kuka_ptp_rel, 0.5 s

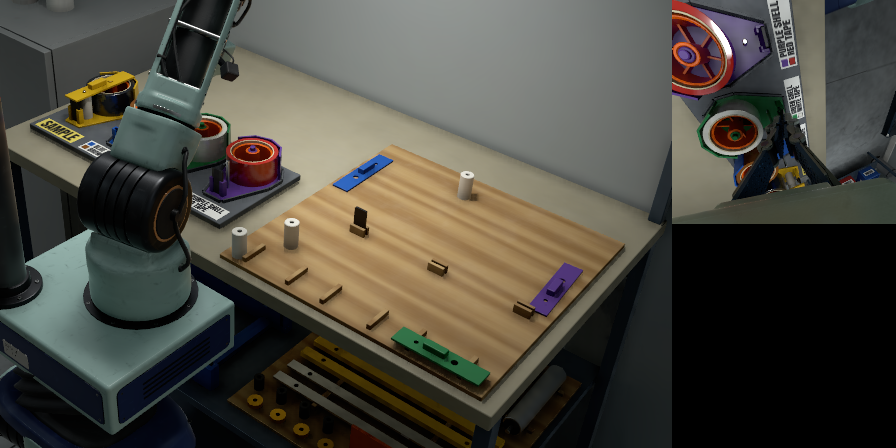R joints -11 39 28 92 2 57 -59, 421 338 103, -25 22 -94, -97 -6 24, 3. Torso joints 353. Base. Camera -630 -768 954, 67 47 -57, 61 -79 7

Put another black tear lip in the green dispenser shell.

PTP_REL {A1 0.05, A2 0.74, A3 -0.19, A4 -0.46, A5 -0.23, A6 -0.18, A7 -0.27}
GRIP(0.0)
